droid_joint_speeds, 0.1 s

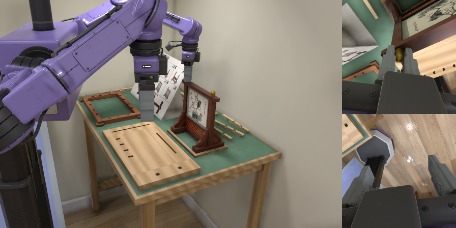R joints 170 89 43 121 -1 -159 106, 349 -383 372, 0 0 -100, 0 -100 0, 94. L joints 121 37 53 87 -37 -91 47, 560 217 233, 0 0 -100, -33 -95 0, 16. Torso joints 847. Base. Camera 318 -1022 653, 13 90 -43, 99 -13 3

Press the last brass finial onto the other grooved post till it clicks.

[0.00, 0.00, 0.00, 0.00, 0.00, 0.00, 0.00, 0.00, 0.00, 0.00, 0.00, 0.00, 0.00, 0.00, 0.00, 0.47, 0.000, 0.000, 0.000, 0.00]
